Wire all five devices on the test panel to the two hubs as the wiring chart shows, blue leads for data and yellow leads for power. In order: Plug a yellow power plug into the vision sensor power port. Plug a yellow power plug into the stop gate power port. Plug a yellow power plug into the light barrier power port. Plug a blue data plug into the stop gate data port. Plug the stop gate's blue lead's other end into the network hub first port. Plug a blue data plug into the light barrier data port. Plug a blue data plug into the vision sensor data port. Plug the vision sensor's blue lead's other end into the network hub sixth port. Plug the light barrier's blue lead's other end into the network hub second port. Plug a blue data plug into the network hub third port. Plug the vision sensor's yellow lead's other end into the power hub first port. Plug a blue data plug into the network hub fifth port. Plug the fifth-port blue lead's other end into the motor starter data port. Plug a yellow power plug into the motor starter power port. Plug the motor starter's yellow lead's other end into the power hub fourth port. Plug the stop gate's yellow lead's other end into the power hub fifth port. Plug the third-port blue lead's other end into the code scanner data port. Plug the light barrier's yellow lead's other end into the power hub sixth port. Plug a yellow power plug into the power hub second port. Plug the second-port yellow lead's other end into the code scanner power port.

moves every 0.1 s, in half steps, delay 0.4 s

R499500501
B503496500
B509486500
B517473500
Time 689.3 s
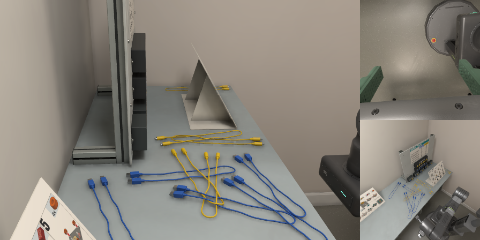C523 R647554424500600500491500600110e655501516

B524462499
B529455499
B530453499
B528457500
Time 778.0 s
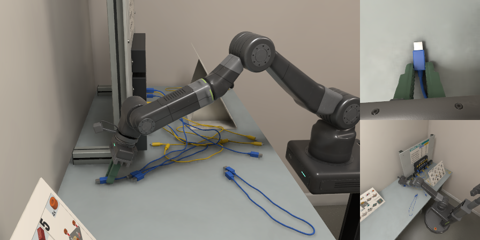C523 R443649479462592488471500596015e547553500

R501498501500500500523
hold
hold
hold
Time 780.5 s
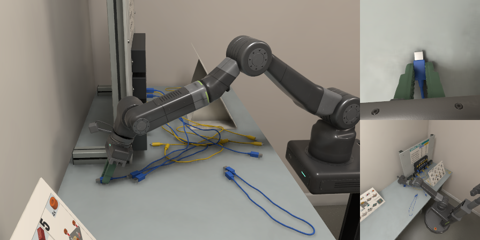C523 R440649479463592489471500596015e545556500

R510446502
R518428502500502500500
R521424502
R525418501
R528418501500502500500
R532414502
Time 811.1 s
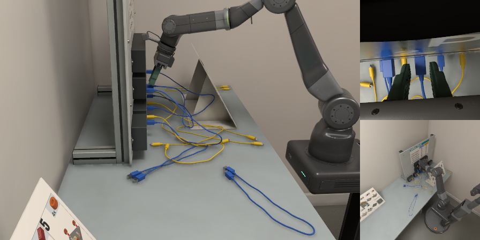C523 R470600577461592496491500600027e576517546

R521514379499474501500
R518522379499474501500
R517526380499474501500
R515532382500474500500
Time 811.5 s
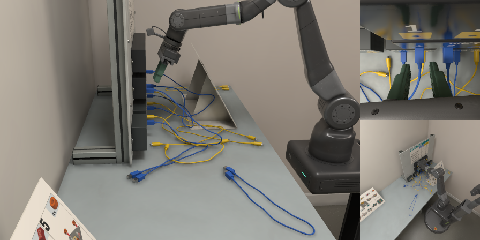C523 R475597559461592492479499598027e584512538

R512534382500474500500
R508538383499472501500
R504542384499472501500
R495548389500472500500
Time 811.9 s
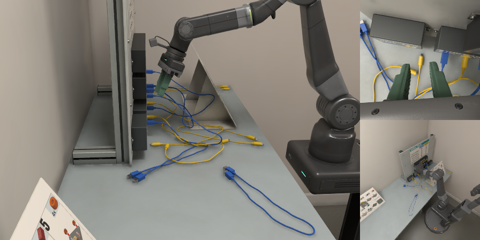C523 R479602533462591484461500592027e586512531

R487554395499472499500
R471564407499472499500
R457570419501472499500
R458580441501478499500
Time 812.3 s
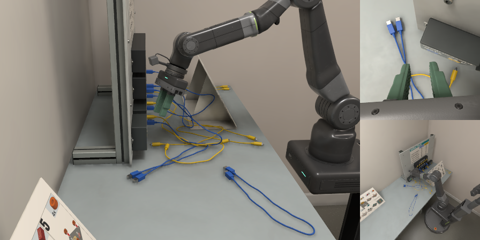C523 R480611508466591477443499582027e581515522

R467582462500486500500
R481572480
R490556490500498500500
R497530497
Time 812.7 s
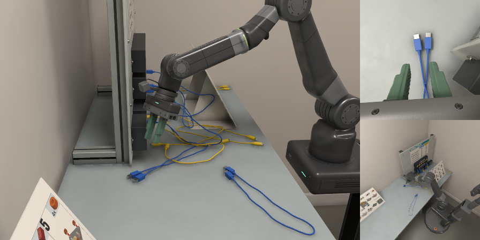C523 R472626489473592472427500569027e567526513

hold
R503498503
hold
hold
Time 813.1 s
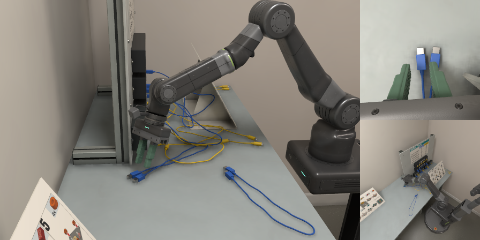C523 R469640484475592471424500565027e560533510

hold
hold
R501498504
hold
hold
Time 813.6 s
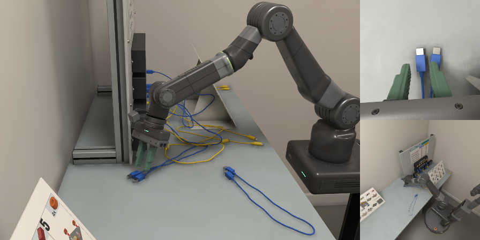C523 R468641484475592471424500565027e560533510

hold
R500510497499500501497
R499520493
R499522493
R497518494
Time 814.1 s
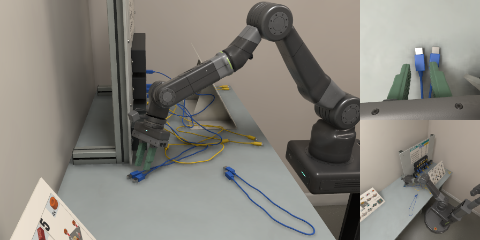C523 R468641485475592471424500565027e559533510

R499516496
R500516497
R500518497
R502522496500500497476
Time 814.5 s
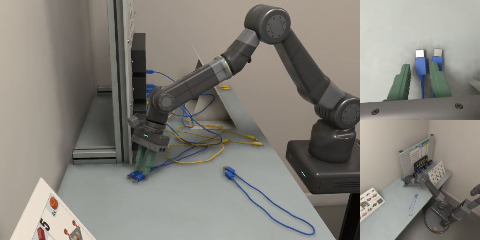C523 R467645483474592470424500565027e557536509

R502524496
hold
hold
hold
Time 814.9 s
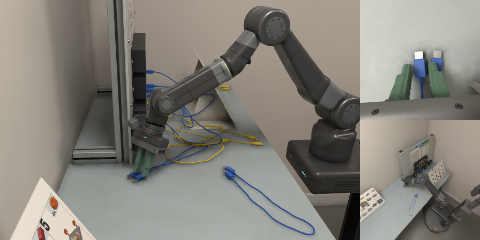C523 R467646483473592471424499566016e557537509

hold
R507484504499500499500
R511442512500502500500
R515406522500506503500
R520414522500506500500
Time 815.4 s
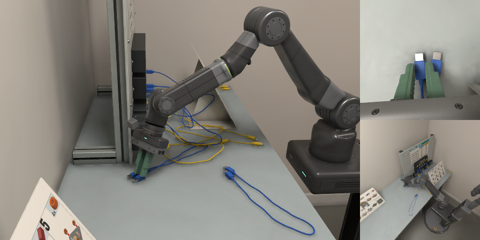C523 R467646483473592471424498565014e557537508

R512454513
hold
hold
hold
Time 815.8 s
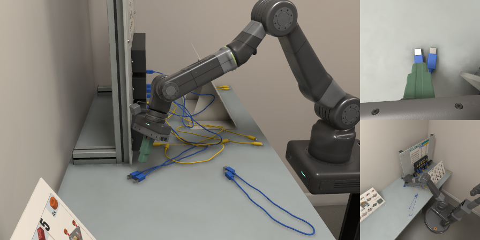C523 R470631486471591471426498568000e565528512

R511506495509498492512
R519516488519496482500
R520524487525494477500
R519526494523494478500
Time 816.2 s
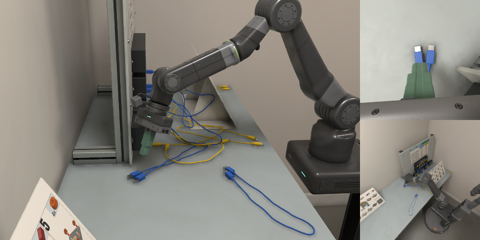C523 R470630486472592471426499568000e565528512

R511526512516498485500
R502528526509500492500
R494538522
R490544507
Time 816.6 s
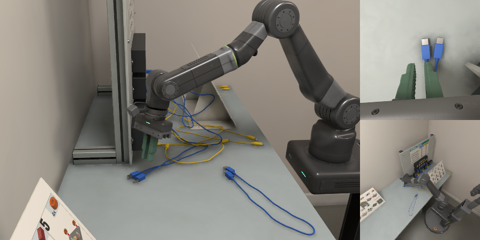C523 R473635484487598486424499565012e562533507

R494538500
R500526500
R501518501
R501516501
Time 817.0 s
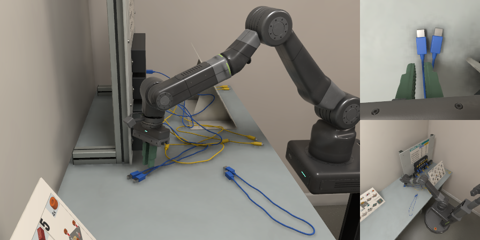C523 R472643487491599489424500565012e557538506

R501510501
hold
hold
R501498501500500500488
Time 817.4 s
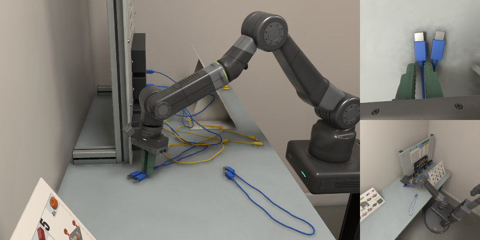C523 R472648487491599489424500565012e555540505

hold
hold
hold
hold
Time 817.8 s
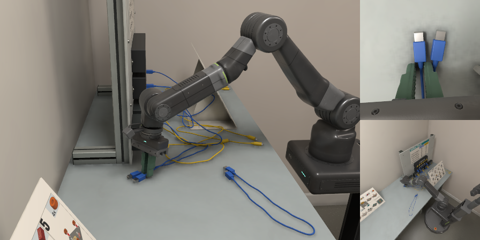C523 R472649487491599489424500565012e555540505

hold
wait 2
R509488495500488500500
R515482489500476500500
R517496486500472500500
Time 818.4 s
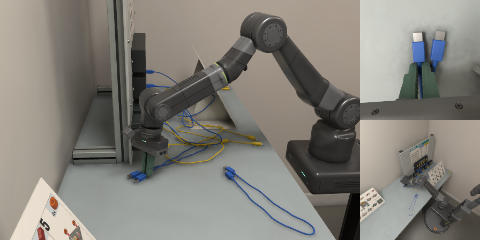C523 R472649487491599489424500565006e555540505

R516518488500476500538
R512518492500486500500
hold
hold
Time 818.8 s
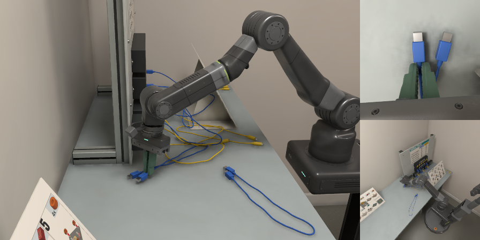C523 R474647485492599488416500554006e556539505

hold
hold
R501494501
R500478500496500501500
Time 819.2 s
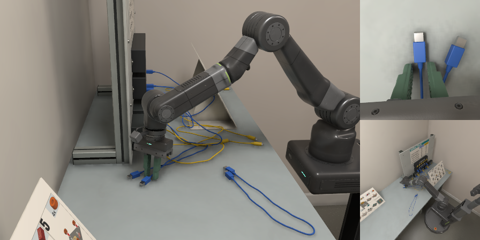C523 R475650484493599488412500548042e556540504

R499458499491500505484
R499442496483500511500
R496436490473500515500
R496446490473500515500
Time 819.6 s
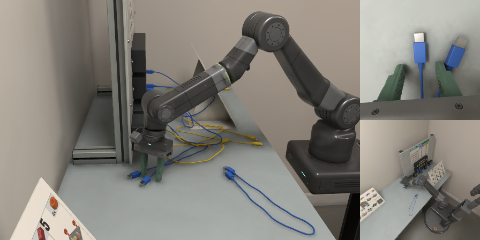C523 R475648484493599487412500548044e556539504

R496464493478500512500
R497482494487500507500
hold
R501498501
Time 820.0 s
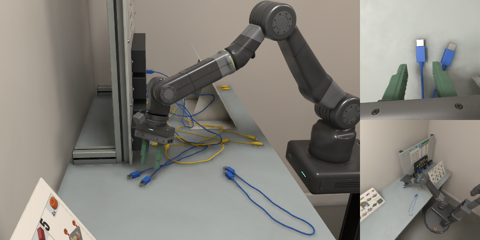C523 R474637483485595473412499548027e561533508

hold
hold
hold
R499516499
R496532493500502500500
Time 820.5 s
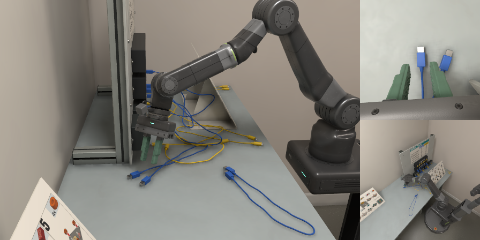C523 R474634482481592466412500548028e563530511

R495540491
R496538493500502500500
R497536494500502500500
R497532494499502501500
R497528494499502501500
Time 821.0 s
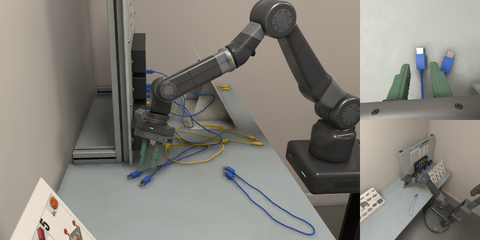C523 R473638481481592466413500549028e562531510

R500524497
R501514499
hold
hold
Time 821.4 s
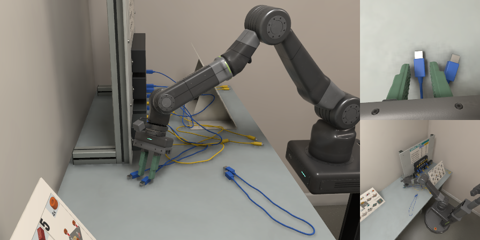C523 R472647479480592466414500550028e557536508

R501498501500500500472
R501498501
hold
hold
hold
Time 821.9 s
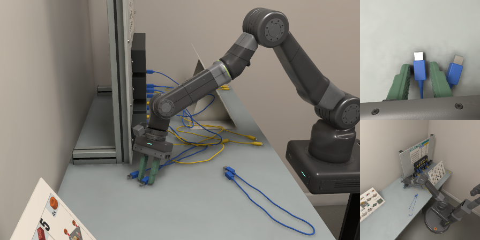C523 R471649479480592466414500551028e557537508

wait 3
R505470506500502500500
R509438513500504500500
R518404525500506500500
R524386535500510500500
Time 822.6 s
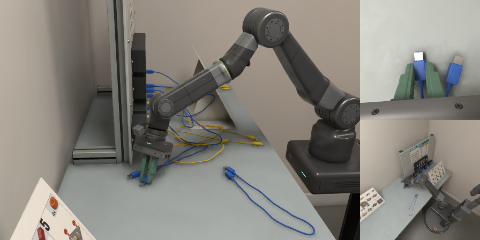C523 R472649479480592466414500551015e556537508

R530374543500512500500
R532374549500514500500
R536378554500516500500
R541382558500518500500
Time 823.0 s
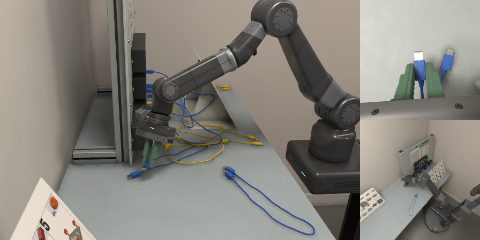C523 R474634482479592467416500554015e562531511

R543386564500520500500
R547392571501524499500
R551398575500526497500
R552406582500528500500
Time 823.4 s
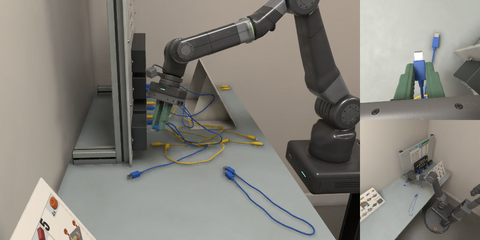C523 R482604495474592470423500564015e583514520

R551414589500530500500
R548422598501530499500
R536440609501532499500
R522460617500532500500
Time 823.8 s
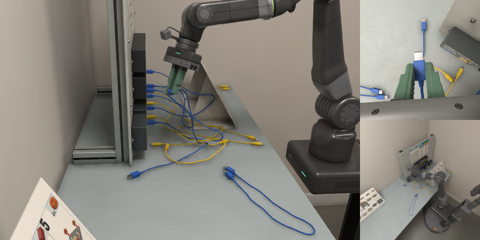C523 R491585508470592474435500576015e596507526

R497490623500530500500
R476514627500528500500
R460536625501524499500
R453548623501522501500
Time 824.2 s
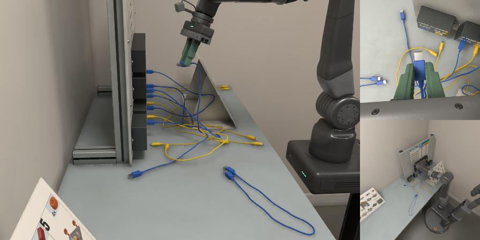C523 R500570530465592482454500589015e611503532

R449556619501520501500
R449560616501520501500
R450566610503518500500
R450574602501516499500
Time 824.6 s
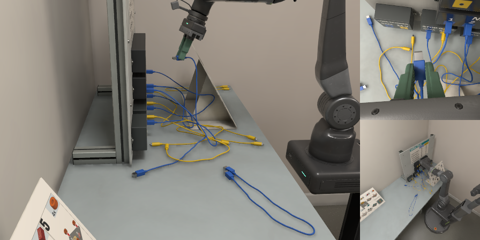C523 R493576560462592489474501596015e603505539

R452584578500514500500
R452588551501510501500
R455572523
R462552503
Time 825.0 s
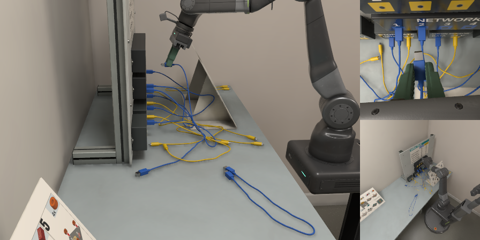C523 R482590584461592494487500599015e586512548

R477526496
R494508497500500500500
R501498499
R501498499
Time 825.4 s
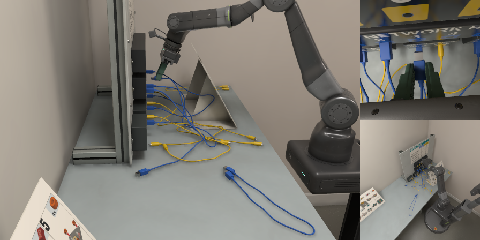C523 R472605591461592496491500600015e574520552

hold
hold
R500498497
R497498497501500501500
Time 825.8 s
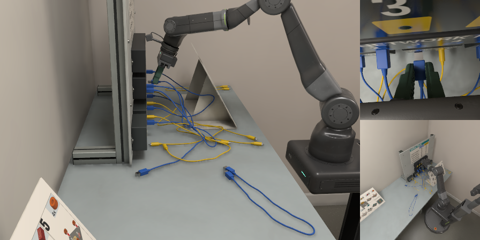C523 R471607591461592496491500600015e572521553

R493498496
R490498495
R486498497
R484498498
R479498498498500504500
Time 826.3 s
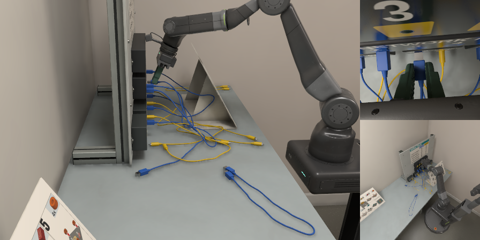C523 R470607590461592497491500600015e572521552

R475498496498500507500
R475498496500500508500
hold
R489498500501500504500
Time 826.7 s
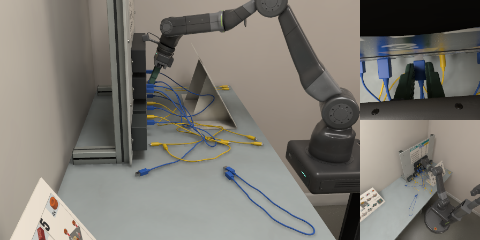C523 R468607590461592496491500600015e569523553

R497498500501500501500
R500498500
hold
R499498499500500500500
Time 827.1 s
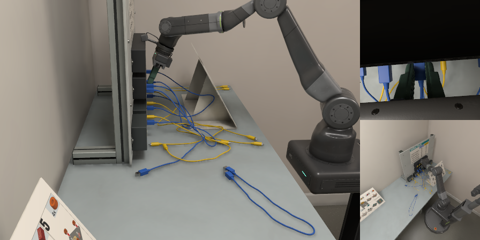C523 R466607590460592496491500600015e569524553

hold
hold
R499498499
R500498500500500500512
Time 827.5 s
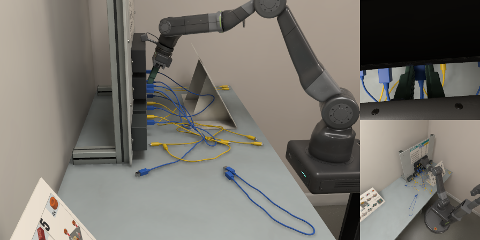C523 R466607590461592496491500600015e569524553

hold
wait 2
R506494497
R513474499
R519454496
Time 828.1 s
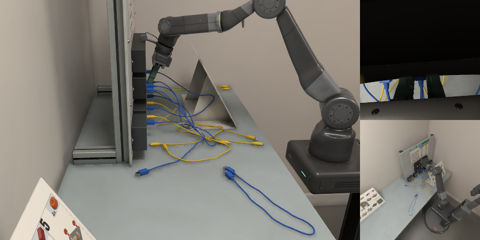C523 R466607590462592496491500600027e568524553

R526448484
R527458464500498503500
R525472430500496503500
R523486399500496503500
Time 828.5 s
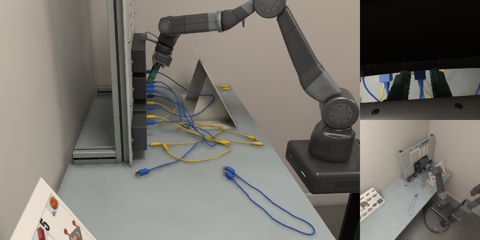C523 R467605590461592496491500600027e570523553

R521494379500496506500
R518500373500494506500
R515510376498494504500
R511526383498496504500
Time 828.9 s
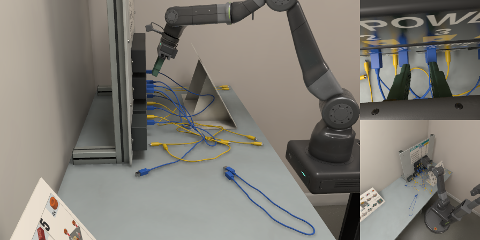C523 R473596579460591495489500599027e580515545

R512548407500496503500
R512572431
R510598458
R505616476499498499500
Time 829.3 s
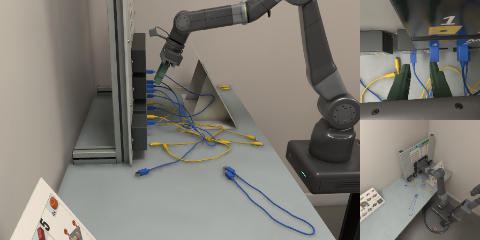C523 R476597553457590494486500599027e586511536

R500622489
R496616496500500500500
R497592500
R499564501
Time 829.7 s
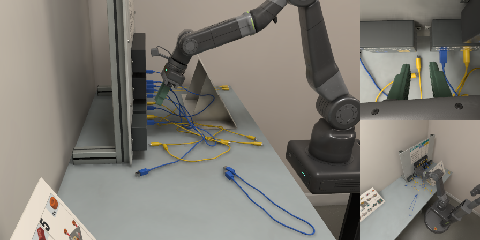C523 R477615540456590493484500599027e579515531

R501532501
R501510499
hold
hold
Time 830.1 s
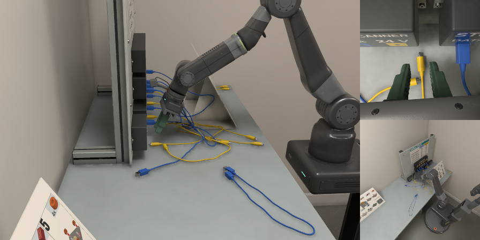C523 R476638539457590493484500599027e568522530

R496516498
R492532497
R492538497500498500500
R496530498
